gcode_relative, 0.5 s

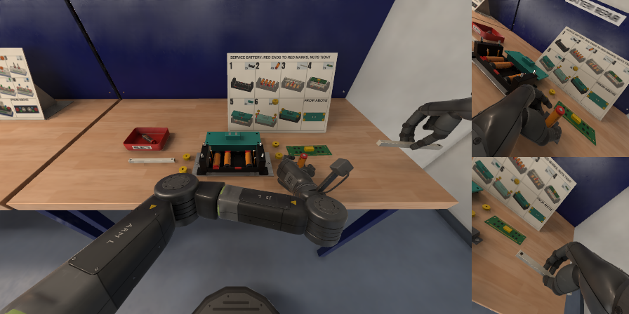R 477 -453 152, 0 0 -100, 100 0 0, 7, tips 15 35 124, 24 57 125, 6 56 125, -10 43 56, -22 42 51. L 499 -204 49, 70 -58 -41, -64 -77 0, 26, tips 15 -18 124, 15 -75 125, 7 -44 74, -10 -41 66, -21 -39 60. Base. Head 0 36. Camera 165 -4 412, 70 0 -71, 0 -100 0

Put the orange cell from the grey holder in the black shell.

T1 G91 G1 X0.0 Y0.0 Z0.0 A0.0 B0.0 C0.0 S0.0
T2 G91 G1 X2.6 Y-2.1 Z-0.5 A0.5 B0.1 C0.0 S26.1
